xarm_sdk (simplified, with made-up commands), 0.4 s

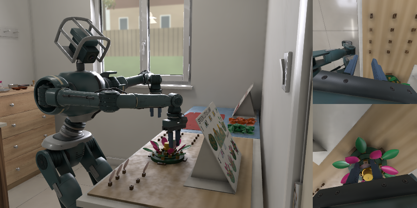R 542 52 91, 1 0 -100, -35 -94 0, 31. L 300 310 158, 0 0 -100, 100 -7 0, 41. Base. Camera 1065 -1068 496, -48 86 -17, 88 48 0
right.set_servo_cartesian([542.1, 52.2, 91.4, -180.0, -0.4, -20.7])
right.set_gripper_position(240)
left.set_servo_cartesian([300.4, 309.9, 157.7, 179.8, -0.1, 86.1])
left.set_gripper_position(317)
base.move(0.0, 0.0, 0.0)

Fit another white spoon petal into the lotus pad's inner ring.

right.set_servo_cartesian([542.1, 52.2, 86.1, -180.0, -0.4, -20.7])
right.set_gripper_position(202)
left.set_servo_cartesian([300.4, 309.6, 157.9, 179.8, -0.1, 86.1])
base.move(-0.1, 0.1, 0.0)
